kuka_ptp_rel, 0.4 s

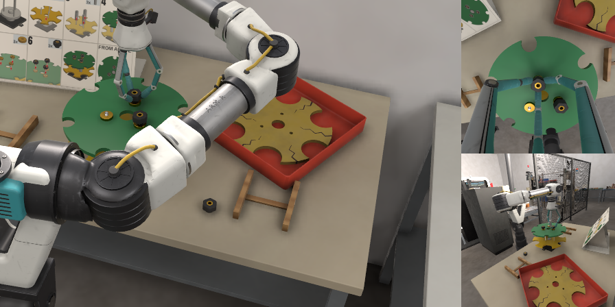R joints 108 38 -92 95 -79 95 17, 525 -102 199, 0 1 -100, -77 -64 -1, 26, tips 0 -19 198, 17 10 198, -16 10 198. Torso joints 292. Base. Camera -632 -438 1140, 73 6 -68, 14 -99 7

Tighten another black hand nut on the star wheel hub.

PTP_REL {A1 1.94, A2 -0.19, A3 -2.91, A4 -0.38, A5 1.70, A6 -1.46, A7 46.92}
GRIP(11.2)
